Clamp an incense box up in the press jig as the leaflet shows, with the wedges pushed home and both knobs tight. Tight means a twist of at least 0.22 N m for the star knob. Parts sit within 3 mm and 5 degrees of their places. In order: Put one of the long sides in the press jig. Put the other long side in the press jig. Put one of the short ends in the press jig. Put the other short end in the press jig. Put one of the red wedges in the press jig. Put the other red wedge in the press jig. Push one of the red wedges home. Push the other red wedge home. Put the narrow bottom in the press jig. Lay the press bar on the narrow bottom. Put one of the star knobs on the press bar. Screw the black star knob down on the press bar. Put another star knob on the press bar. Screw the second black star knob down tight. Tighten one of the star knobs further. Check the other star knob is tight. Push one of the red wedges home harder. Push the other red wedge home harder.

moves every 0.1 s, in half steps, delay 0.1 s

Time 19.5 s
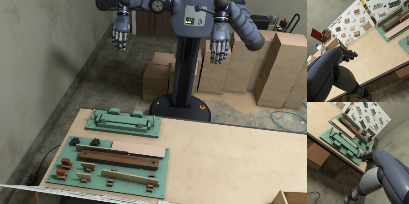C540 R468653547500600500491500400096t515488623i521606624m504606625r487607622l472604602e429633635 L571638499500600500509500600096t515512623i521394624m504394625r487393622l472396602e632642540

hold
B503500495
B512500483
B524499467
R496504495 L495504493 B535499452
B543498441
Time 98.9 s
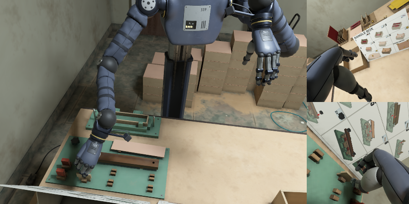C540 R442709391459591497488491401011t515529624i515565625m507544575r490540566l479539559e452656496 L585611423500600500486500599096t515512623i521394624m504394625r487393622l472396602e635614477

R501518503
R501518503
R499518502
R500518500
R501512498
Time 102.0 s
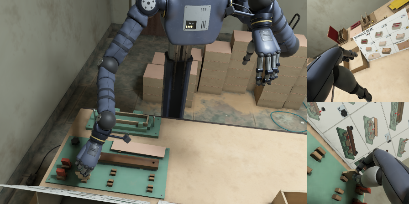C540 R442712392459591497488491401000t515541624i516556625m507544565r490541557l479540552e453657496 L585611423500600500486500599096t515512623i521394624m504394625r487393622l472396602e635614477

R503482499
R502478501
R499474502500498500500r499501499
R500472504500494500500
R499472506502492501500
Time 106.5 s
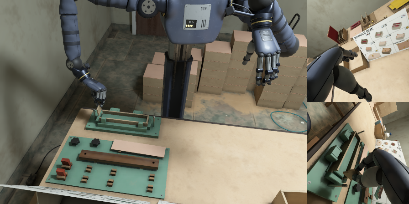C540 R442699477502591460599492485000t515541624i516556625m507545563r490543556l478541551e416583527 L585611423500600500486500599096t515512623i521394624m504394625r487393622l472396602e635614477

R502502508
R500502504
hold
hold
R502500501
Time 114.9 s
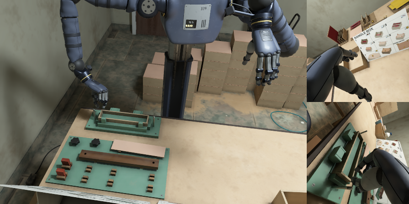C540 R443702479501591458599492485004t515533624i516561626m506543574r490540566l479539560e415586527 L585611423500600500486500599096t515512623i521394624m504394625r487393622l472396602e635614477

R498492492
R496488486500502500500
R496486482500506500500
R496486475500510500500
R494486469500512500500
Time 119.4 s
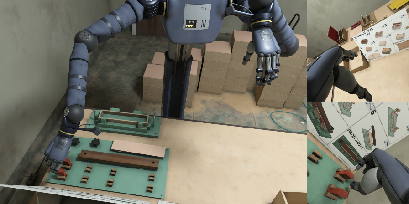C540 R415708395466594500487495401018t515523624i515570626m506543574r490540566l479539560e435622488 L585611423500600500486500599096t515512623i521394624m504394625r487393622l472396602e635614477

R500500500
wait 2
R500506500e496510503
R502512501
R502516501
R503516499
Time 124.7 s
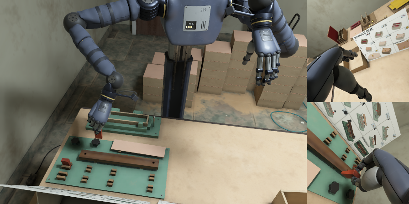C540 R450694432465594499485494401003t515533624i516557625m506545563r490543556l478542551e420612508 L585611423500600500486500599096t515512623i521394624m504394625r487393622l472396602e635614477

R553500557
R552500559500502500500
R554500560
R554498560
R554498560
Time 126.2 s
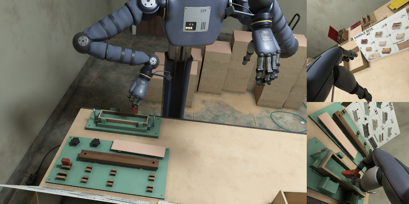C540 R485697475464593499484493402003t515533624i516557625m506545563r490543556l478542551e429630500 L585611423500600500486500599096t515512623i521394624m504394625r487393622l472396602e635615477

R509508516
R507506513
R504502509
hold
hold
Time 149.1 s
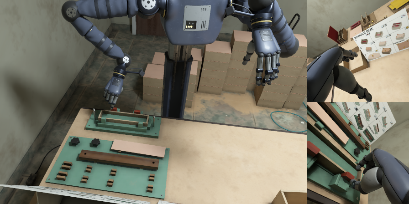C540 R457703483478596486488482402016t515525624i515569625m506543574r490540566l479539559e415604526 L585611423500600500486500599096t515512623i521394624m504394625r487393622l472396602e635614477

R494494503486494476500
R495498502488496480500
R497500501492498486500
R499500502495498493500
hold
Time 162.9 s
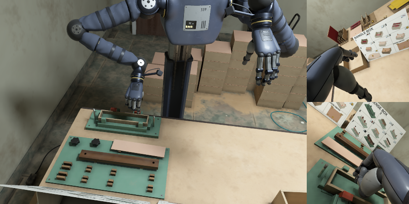C540 R488700466500598479486479403000t521544580i517548624m506544574r490540566l478539560e421622512 L585611423500600500486500599096t515512623i521394624m504394625r487393622l472396602e635614477

R509504422513502501500e519504458
R510510423513502501500
R508520424513502501500
R505530432512500500500
R502536439509500500500
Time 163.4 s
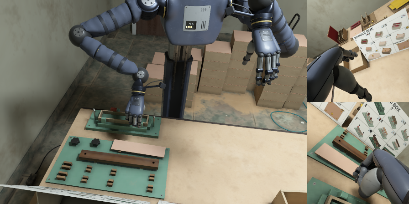C540 R491703446499600492484492402000t521544580i517548624m506544574r490540566l478539560e426624502 L585611423500600500486500599096t515512623i521394624m504394625r487393622l472396602e635614477

R500538450507502499500
R502534460504502500500
R500524470
R500514479500500500500
R499506490
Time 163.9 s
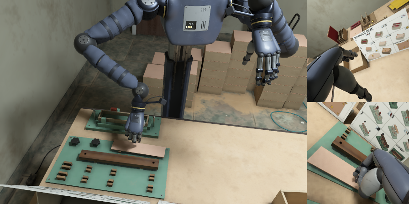C540 R491712433499600499484498401000t521544580i517548624m506544574r490540566l478539560e432629495 L585611423500600500486500599096t515512623i521394624m504394625r487393622l472396602e635614477

R499502497
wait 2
Rt500501502i500503501m500500501
Rt499498518i499518504m500501512
Rt497481538i501534504m499513533
Rt495458541i502547500m499541547l501500500
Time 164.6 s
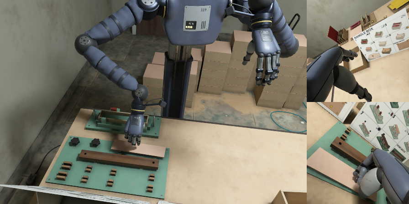C540 R491713431500600499483498401000t521545584i517552626m506543577r490540566l478539560e432629494 L585611423500600500486500599096t515512623i521394624m504394625r487393622l472396602e635614477

Rt495448526i505539498m500554539
Rt497461508i505524497m501550518
Rt499480498i505516496
Rt500492498m501513499
hold
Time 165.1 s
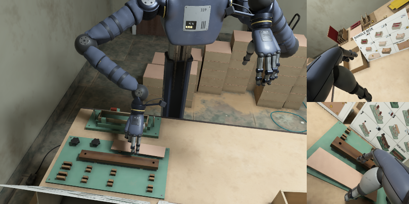C540 R491713432500600499483498401094t515491624i522598627m506602626r490540566l478539560e432629494 L585611423500600500486500599096t515512623i521394624m504394625r487393622l472396602e635614477

hold
hold
R502502501t500512502i500494500m500491500
R502506501i500490500m500488500
R502510501t500513501m500488500
R502512501t500510500i500491499m500488500
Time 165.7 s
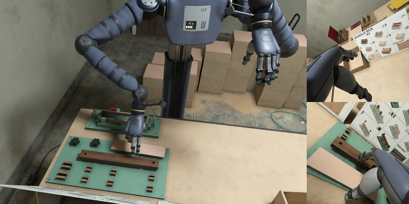C540 R491714432500600499483498401087t515496625i523596626m506599625r490540566l478539560e432630494 L585611423500600500486500599096t515512623i521394624m504394625r487393622l472396602e635614477

R500516500t500502500i500501500m500499500r500500499l501500499e506502494
R500518500t500508500i500496500m500495500r500500498l501500498
R502518501t500500499i500499500m500499500r501500500l501500500
R502518501t500507500i500494500m500495500r500500499l500500499
R500516500t500499500i500498500r500500501l500500501
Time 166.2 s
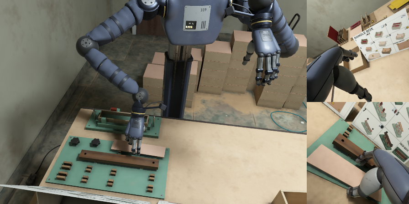C540 R491718432500600499483499401068t515507625i523589626m506590625r490540565l479539559e434631493 L585611423500600500486500599096t515512623i521394624m504394625r487393622l472396602e635614477

R500514500t500506500i500497500m500497500
R500512500t500498500i500501500m500499500
R501508498m500501500
hold
hold
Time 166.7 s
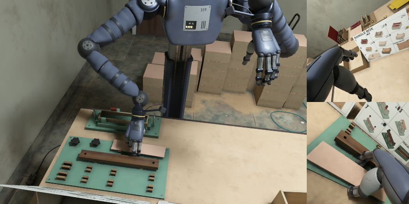C540 R491722432500600498483498401064t515508625i523587626m506586625r490540566l479539560e435633493 L585611423500600500486500599096t515512623i521394624m504394625r487393622l472396602e635614477

hold
Rt500503500i500497500m500497500
Rt500504500i500496500m500496500
Rt500504500i500496500
Rt500504500i500499500
Rt500501500i500499500
Rt500505500i500497500m500497500r500500499
Rt500511499i500494500m500493499r500500497l500500498
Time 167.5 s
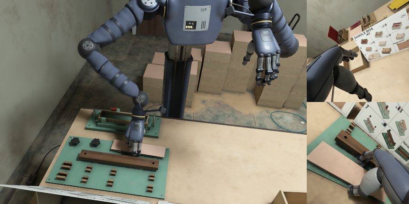C540 R491722431500600498483498401057t515511625i523583626m506583626r490540566l479539560e435633493 L585611423500600500486500599096t515512623i521394624m504394625r487393622l472396602e635614477

Rt501517498i500491499m500490498l501500497
Rr500500497
Rt501518498i499490499m500489498r500500497l501501497
Rr500500497
Rr500500497l500500498
Rt501518497m500491498r500500497l500500498
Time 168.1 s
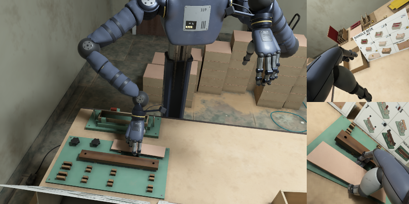C540 R491722431500600499483498401053t515513625i523581625m506581625r490540561l479540555e435633493 L585611423500600500486500599096t515512623i521394624m504394625r487393622l472396602e635614477

hold
R499498502i500492499r500501497l500501498
R501494503
R502490501
R500488500r499501499l500501499
R500486500
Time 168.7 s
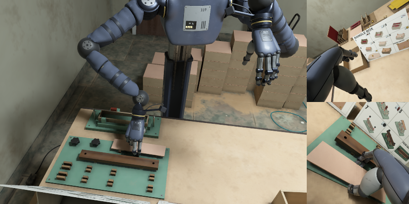C540 R491721432500600498483498401053t516513624i524580625m507581625r490541557l479541552e435633493 L585611423500600500486500599096t515512623i521394624m504394625r487393622l472396602e635614477

R499482502
R495474502r500501499l500501499
R491466504
R486462508
R480460512
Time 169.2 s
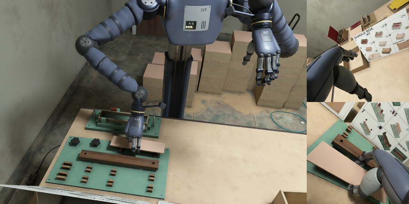C540 R490714432500600498483498401053t516513624i524581625m507581625r490542556l478542551e432630495 L585611423500600500486500599096t515512623i521394624m504394625r487393622l472396602e635614477

R474460518
R469464524
R462472532500498500500
R458480539
R456488542502498501500
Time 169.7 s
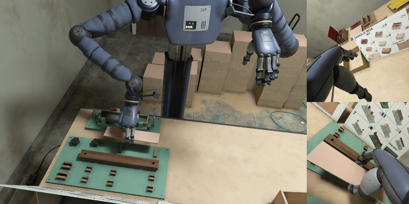C540 R483705438500600498484498401053t516513624i524581625m507581625r490542556l478542551e425622502 L585611423500600500486500599096t515512623i521394624m504394625r487393622l472396602e635614477

R460492544
R463492550500498500500
R468492553500498500500
R475496557500498500500
R484498558
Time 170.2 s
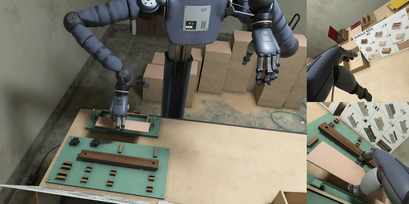C540 R472702451499600499486498401053t516513624i524580625m507581625r490542556l478542551e418612514 L585611423500600500486500599096t515512623i521394624m504394625r487393622l472396602e635614477

R490500559502498501500
R498504558
R501506551
R504510543
R504514534
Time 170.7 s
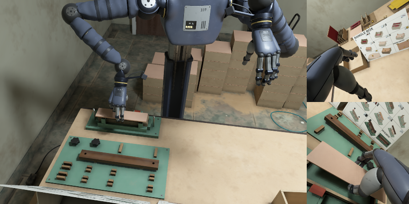C540 R470703466499600499487499401053t516513624i524580625m507581625r490542556l478542551e416607521 L585611423500600500486500599096t515512623i521394624m504394625r487393622l472396602e635614477

R504516523
R502514513
R501508507
hold
R502500501
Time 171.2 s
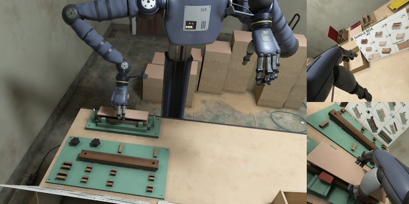C540 R471706472499600499487499401053t516513624i524580625m507581625r490542556l478542551e416608521 L585611423500600500486500599096t515512623i521394624m504394625r487393622l472396602e635614477

hold
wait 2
R501502498
hold
R503504499
R503506499t502518497i499492499m499491498r500501500
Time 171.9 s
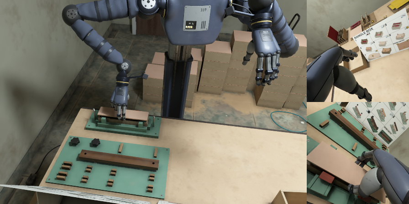C540 R471706472499600499487499401053t516513624i524580625m507581625r490542556l478542551e416609521 L585611423500600500486500599096t515512623i521394624m504394625r487393622l472396602e635614477

R500506500
R500504500
R500504500
R500504500
R502504501
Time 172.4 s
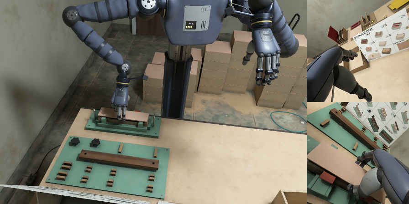C540 R471708471499600499487499401053t517513624i524581625m506580625r490543556l478542551e416610520 L585611423500600500486500599096t515512623i521394624m504394625r487393622l472396602e635614477

R502504501
R500504500
hold
R500504500
R500506500t500518498
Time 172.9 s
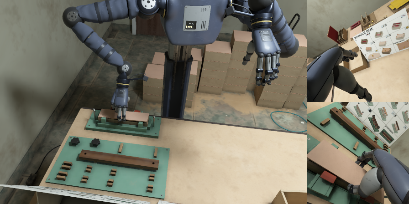C540 R471709471499600499487499401053t517513624i524581625m506580625r490543556l478542551e416611520 L585611423500600500486500599096t515512623i521394624m504394625r487393622l472396602e635614477

R500500500
hold
hold
hold
hold
hold
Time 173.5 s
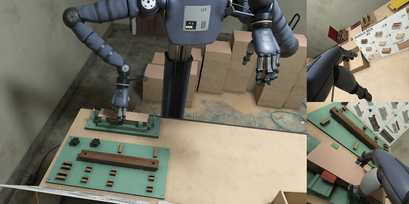C540 R471709471499600499487499401053t516512624i523580625m506580625r490543556l478542551e416611520 L585611423500600500486500599096t515512623i521394624m504394625r487393622l472396602e635614477

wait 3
R499500502
R499502502
hold
R502502501
hold
R500502500
R500502500
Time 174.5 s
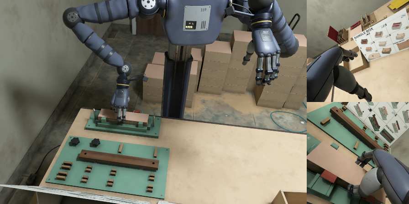C540 R471710472499600499487499401053t516512624i523580625m506580625r490543556l478542551e416611520 L585611423500600500486500599096t515512623i521394624m504394625r487393622l472396602e635614477

R500502500
R500502500
R500502500t499518498
hold
hold
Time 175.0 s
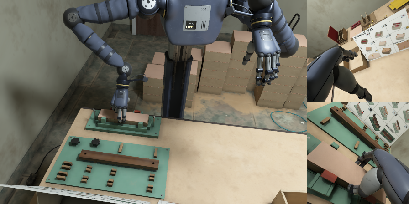C540 R471711472499600499487499401053t516513624i523580625m506580625r490543556l478542551e416612520 L585611423500600500486500599096t515512623i521394624m504394625r487393622l472396602e635614477

hold
R500502500
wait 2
R500502500t501514499i500494500m500494499
Rt500505500i500498500m500498500
Rt500499500i500501500m500501500
R500502500500498500500t500498500i500502500m500502500
Rt500497500i500503500m500503500
Rt500496500i500504500m500504500
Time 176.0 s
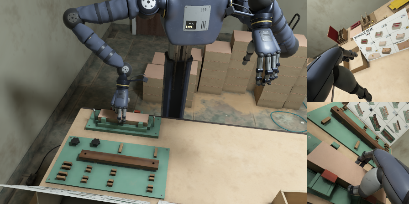C540 R471711472499600499488499401057t515510624i524582625m506582625r490543556l478542551e416612519 L585611423500600500486500599096t515512623i521394624m504394625r487393622l472396602e635614477

Rt500494500i500506500m500506500r500498503l501498503
Rt500496500r500497504l501497504
Rr500498507l500498504
hold
Rr500500503l500500502
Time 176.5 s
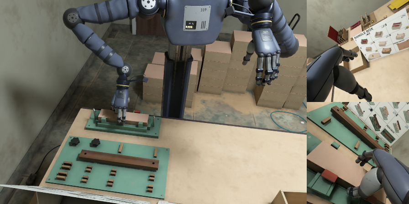C540 R471711472499600499488499401068t515505625i524588625m506588625r490540561l478540555e416612519 L585611423500600500486500599096t515512623i521394624m504394625r487393622l472396602e635614477

Rr500500502
Rr500500502l501500502
R500494500r500500502
R500488500r500500502l500500502
R500484500l500500502
R502480501
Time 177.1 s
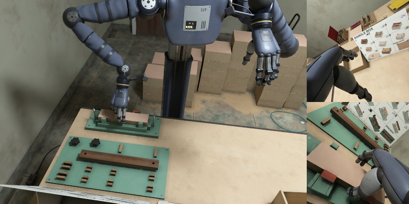C540 R471709472499600499488499401068t515505624i524588625m506588625r490540565l478540558e416611520 L585611423500600500486500599096t515512623i521394624m504394625r487393622l472396602e635614477

R500478500
R498480499
R500488500
R500496500
hold
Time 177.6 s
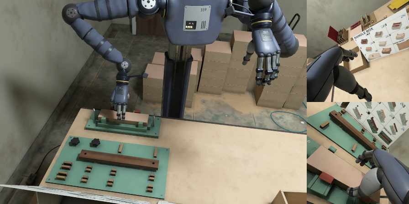C540 R471705472499600499488499401068t515505624i524588625m506588625r490540566l478540559e416608522 L585611423500600500486500599096t515512623i521394624m504394625r487393622l472396602e635614477

hold
R500496496
R499492490
R498490478
R499490465t500504500i500495500m500496500
R501492448i500494500m500495500
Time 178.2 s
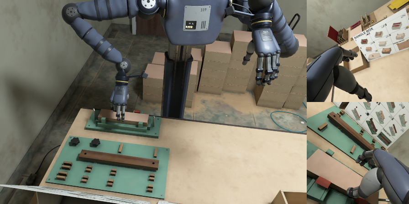C540 R471703468499600499488499401068t515505624i524588625m506588625r490540566l478540559e416607522 L585611423500600500486500599096t515512623i521394624m504394625r487393622l472396602e635614477

R503494437500502500500t500504500
R500498429t500504500i500496500m500495500
R498502426t500504500
R500504425t500504500
R504504427498500499500t500504500i500497500m500498500
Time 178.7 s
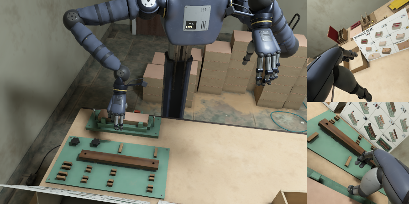C540 R471703450499600500487499401055t515511624i524581625m506581625r490540566l478540559e417612516 L585611423500600500486500599096t515512623i521394624m504394625r487393622l472396602e635614477

R505504425t500502500i500499500m501500500
R502506426t500505500i500497500m500497500
R502510426497502501500t500499500i500501500m500501500e523520458
R501514428t500499500
R501520432
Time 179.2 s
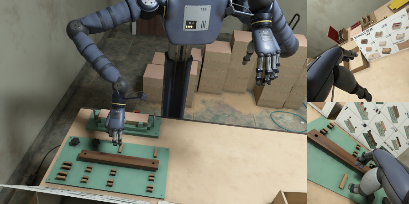C540 R471705429499600498486498401049t515515625i524579625m506579625r490540566l478540559e422619506 L585611423500600500486500599096t515512623i521394624m504394625r487393622l472396602e635614477

R502524439
R502522451
R500518463
R499512477
R501506487
